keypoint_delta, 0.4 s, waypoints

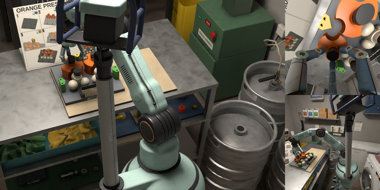R -266 1321 1626, 0 100 0, 43 0 -90, 43, tips 0 -29 146, 26 15 147, -26 15 147. Base. Camera 1444, 3 69 73, 100 -4 0

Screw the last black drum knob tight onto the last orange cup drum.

R500500500506500488494500512t500507501i493495500m506496500
